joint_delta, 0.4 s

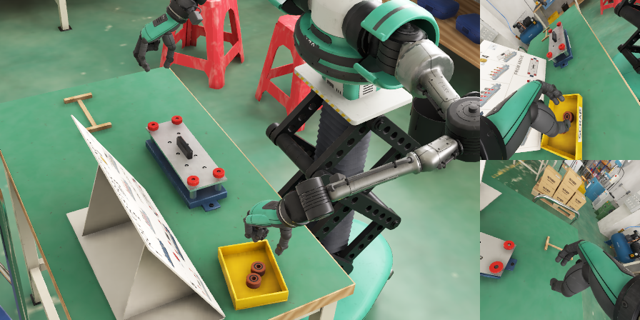R joints 93 76 -85 137 54 -82 78, 436 -238 170, 0 0 -100, 97 -25 0, 36, tips 15 22 124, 24 72 125, 6 73 125, -10 40 66, -22 39 60. L joints 97 83 -103 94 126 -62 -75, 448 372 82, 0 0 -100, -29 96 0, 41, tips 15 -19 124, 24 -75 126, 7 -75 125, -10 -40 65, -22 -39 59. Torso joints 244. Base. Camera 997 1161 1053, -40 -67 -62, -88 48 5

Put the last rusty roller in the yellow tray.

R504501503501504497499501t500500500i500500500m500500500r500500499l500500500 L548673558688419486703501t500500500i500500500m500500500r500500500l500500499 T497 B500500500
